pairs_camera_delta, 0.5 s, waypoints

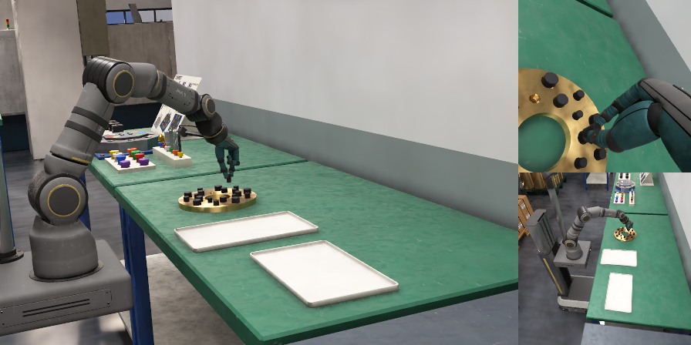R -81 2 1810, 6 98 20, 62 -19 76, 2, tips 13 29 105, 13 49 106, 6 37 56. Base. Camera 441, -5 -98 -20

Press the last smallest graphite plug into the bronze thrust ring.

position x=-50 y=+3 z=+54 rotation rx=+0.0 ry=-5.5 rz=-1.0 grip=-2 thumb thumb_x=+1 thumb_y=+7 thumb_z=-2 index index_x=+1 index_y=-8 index_z=-2 middle middle_x=+0 middle_y=+0 middle_z=+0
